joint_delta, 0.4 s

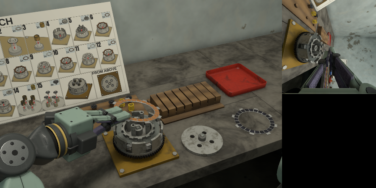R joints -88 52 57 113 53 85 -42, 622 85 137, 27 -93 -24, 6 -23 97, 1. Torso joints 570. Base. Camera 167 286 538, 71 -41 -57, -51 -86 -3

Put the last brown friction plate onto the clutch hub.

R497497502500501504503499 B500500500
